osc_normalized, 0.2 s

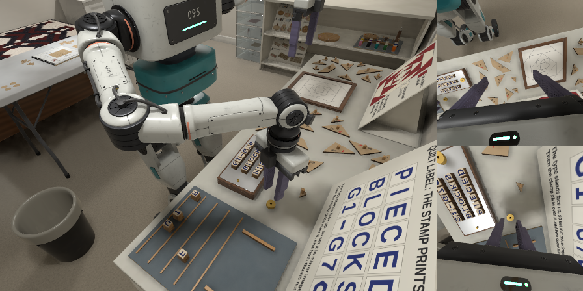R 531 -149 853, 0 0 -100, 94 -35 0, 33. L 339 340 1037, 0 0 -100, 0 100 0, 128. Base. Camera 691 -540 1387, -49 56 -67, 77 63 -4

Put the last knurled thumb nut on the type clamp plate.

[0.001, -0.003, -0.100, 0.001, 0.002, 0.009, 0.49, 0.000, 0.000, 0.000, 0.000, 0.000, 0.000, -1.00, 0.000, 0.000, 0.000]
